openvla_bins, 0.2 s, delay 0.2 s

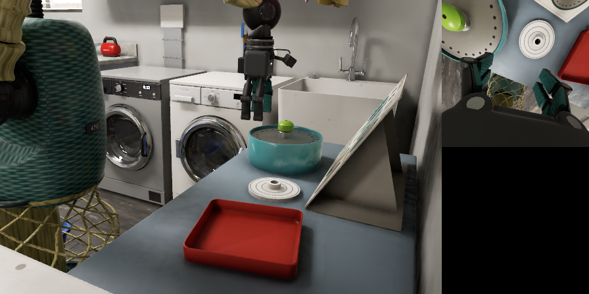R 89 -87 901, -2 95 32, -32 29 -90, 88. Camera 379, 2 -95 -32

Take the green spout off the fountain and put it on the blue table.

152 123 157 128 128 127 140
